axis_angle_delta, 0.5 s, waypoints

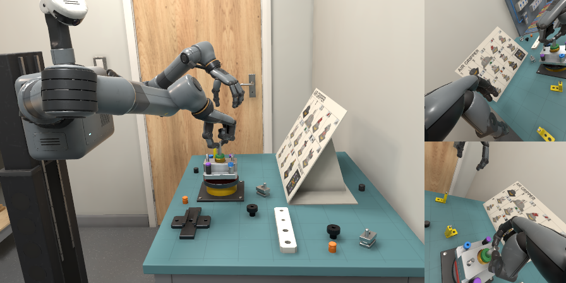R 513 -33 149, 4 6 -100, 77 64 7, 1, tips 17 32 107, 25 54 109, 6 45 63, -14 43 56. L 515 291 222, 0 0 -100, -91 43 0, 60, tips 17 -8 124, 27 -84 125, 6 -85 125, -16 -85 121. Base. Camera 596 -1046 467, -10 95 -28, 99 9 -6

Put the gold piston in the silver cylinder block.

right position: 0.1 0.1 -1.2; rotation: 0.19 -0.98 -0.09 0.4; gripper: 0.0; thumb: 0.2 1.0 -0.4; index: -0.1 -1.0 -0.6; middle: 0.0 0.0 0.1; ring: 0.0 0.0 0.0
left position: 0.0 0.1 0.0; rotation: -0.97 -0.08 -0.22 0.1; gripper: 5.9; thumb: 0.0 0.0 0.0; index: 0.1 -0.1 0.0; middle: 0.0 -0.1 0.0; ring: 0.0 0.0 0.0
